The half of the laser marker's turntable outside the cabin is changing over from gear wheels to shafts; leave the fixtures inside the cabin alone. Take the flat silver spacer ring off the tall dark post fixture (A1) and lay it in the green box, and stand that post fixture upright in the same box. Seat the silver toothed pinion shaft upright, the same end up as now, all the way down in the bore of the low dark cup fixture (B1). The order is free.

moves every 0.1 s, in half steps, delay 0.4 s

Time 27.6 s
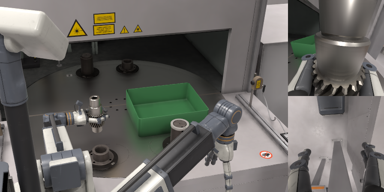C530 R564713494500600500475500597126t500425646i512574647m488574647e546660478 L459736622595505532532495405016t500522643i512490643m488488643e408726579

L509486455499514506500
L507488456499512506500
L504488458498512508500
L504486460498510508500
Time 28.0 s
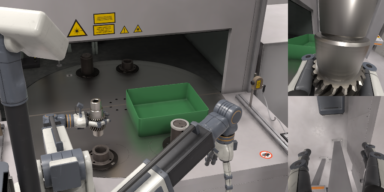C530 R564713494500600500475500597126t500425646i512574647m488574647e546660478 L461735611597505523523494403016t500522643i512490643m488488643e409725574

L506486462498510508500
L507488465498510508500
L507488467498508508500
L504488468498508508500
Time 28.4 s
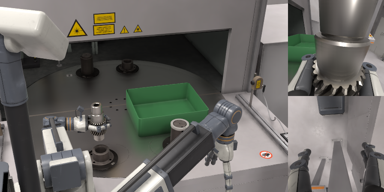C530 R564713494500600500475500597126t500425646i512574647m488574647e546660478 L463735602599505514515494401015t500522643i512490643m488488643e410725571

L504490470500508508500
L503492474500506508500
L502494478500504508500
L501496484
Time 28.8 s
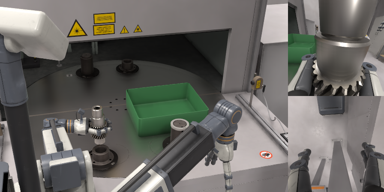C530 R564713494500600500475500597126t500425646i512574647m488574647e546660478 L465735596600505508509494401015t500522643i512490643m488488643e411725567

L500498490500502508500
L499500494
L499498496
L499494496
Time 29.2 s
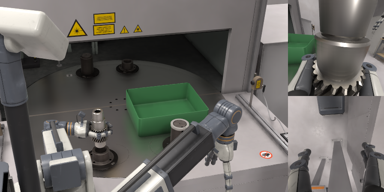C530 R564713494500600500475500597126t500425646i512574647m488574647e546660478 L466736591600505505505494400015t500522643i512490643m488488643e412725565

hold
L499486496502500511500
L499486496
hold
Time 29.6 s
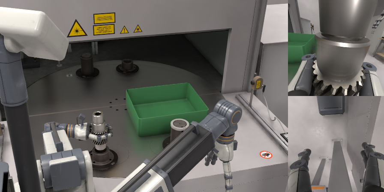C530 R564713494500600500475500597126t500425646i512574647m488574647e546660478 L466738590600505504504495400015t500522643i512490643m488488643e412727565

hold
hold
L499490496
L499494494
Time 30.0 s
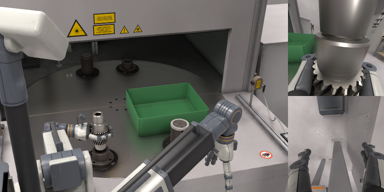C530 R564713494500600500475500597126t500425646i512574647m488574647e546660478 L466738590600506504505496400015t500522643i512490643m488488643e412727564

L501498496502500509500
L501498496
L498496498
L498496498
L498496498
L499498496
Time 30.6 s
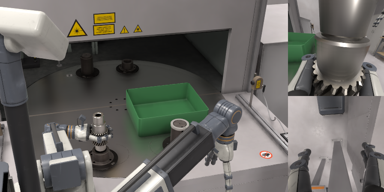C530 R564713494500600500475500597126t500425646i512574647m488574647e546660478 L466740590600506504505496400015t500522643i512490643m488488643e413728564

L499498496
L499496496
L499496496
L499494496
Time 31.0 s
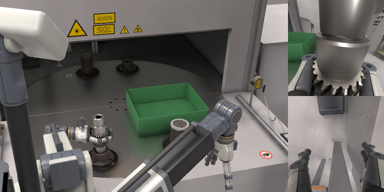C530 R564713494500600500475500597126t500425646i512574647m488574647e546660478 L466742590600506504505497400015t500522643i512490643m488488643e413729565

L499492496
hold
hold
hold
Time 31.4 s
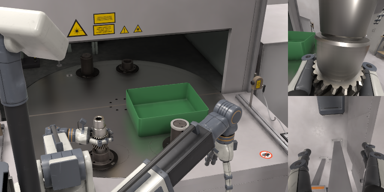C530 R564713494500600500475500597126t500425646i512574647m488574647e546660478 L466744590600506504505497400015t500522643i512490643m488488643e413731565

hold
hold
L499484496
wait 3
L499492496
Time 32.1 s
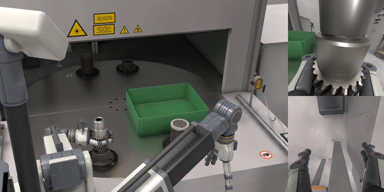C530 R564713494500600500475500597126t500425646i512574647m488574647e546660478 L466745590600506504505497400015t500522643i512490643m488488643e413732565

L499496496
L499500496
L499500496
L498502498
L498502498
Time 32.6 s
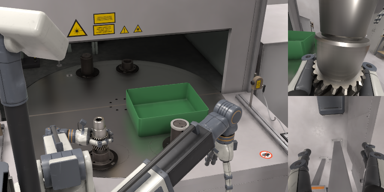C530 R564713494500600500475500597126t500425646i512574647m488574647e546660478 L466745590600506504504497400015t500522643i512490643m488488643e413732564

L498500498
L499498496
L499498496
L499496496
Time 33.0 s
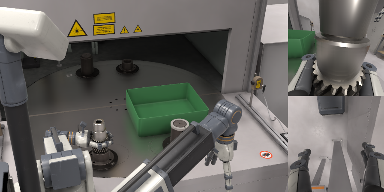C530 R564713494500600500475500597126t500425646i512574647m488574647e546660478 L466748590600506504504497400015t500522643i512490643m488488643e412734565

L499496496
L499496496
hold
L498496498
